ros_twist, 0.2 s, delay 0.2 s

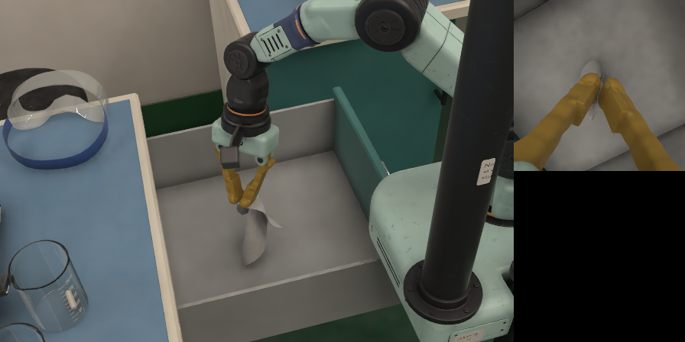R 214 325 173, -18 17 -97, 67 74 1, 2. Camera -449 408 889, 70 -11 -71, -23 -97 -7

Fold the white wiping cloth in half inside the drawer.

twist: {linear: {x: 0.014, y: -0.014, z: -0.014}, angular: {x: 0.05, y: 0.02, z: 0.00}}
gripper: {position: 0.000}
